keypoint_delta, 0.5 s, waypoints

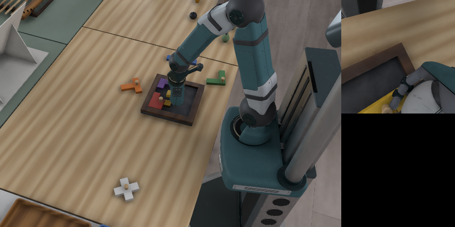R 66 1086 973, -8 76 64, -1 64 -77, 10, tips 20 15 126, 20 39 111, 5 40 64. Base. Camera 1151, 3 78 63, 100 -4 0

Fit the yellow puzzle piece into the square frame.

R500515500500507493500494508t501507499i499495497m500500500 B500500500
